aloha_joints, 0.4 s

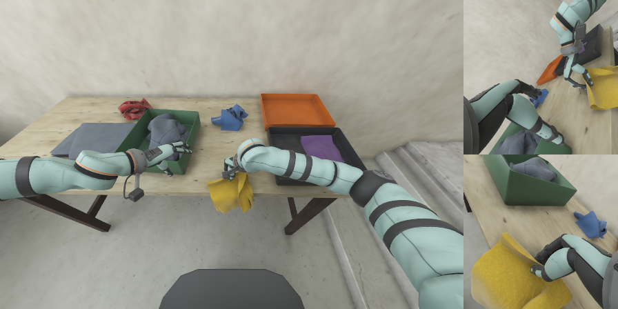R joints 65 34 -61 105 71 -87 86, 470 11 822, -22 12 -97, 91 38 -16, 2, tips 13 31 104, 17 45 105, 4 45 105. L joints 74 89 -81 135 23 -27 81, 461 164 929, 30 -27 -91, -68 60 -41, 79, tips 13 7 104, 18 -85 106, 4 -85 105. Torso joints 200. Base. Head 0 40. Camera 168 1 1319, 64 0 -77, 0 -100 0
[1.291, 1.549, -1.411, 2.360, 0.403, -0.464, 1.412, 0.99, 0.013, 0.007, 0.104, 0.018, -0.085, 0.106, 0.004, -0.085, 0.105, 1.134, 0.599, -1.060, 1.841, 1.246, -1.511, 1.509, 0.02, 0.013, 0.031, 0.104, 0.017, 0.045, 0.105, 0.004, 0.045, 0.105, 0.200, 0.000, 0.000, 0.000, 0.000, 0.699]

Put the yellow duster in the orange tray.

[1.291, 1.549, -1.411, 2.361, 0.403, -0.464, 1.412, 0.98, 0.013, 0.006, 0.105, 0.018, -0.085, 0.106, 0.004, -0.085, 0.105, 1.127, 0.593, -1.037, 1.783, 1.279, -1.435, 1.397, 0.00, 0.013, 0.036, 0.102, 0.017, 0.041, 0.104, 0.004, 0.044, 0.104, 0.200, 0.000, 0.000, 0.000, -0.001, 0.699]
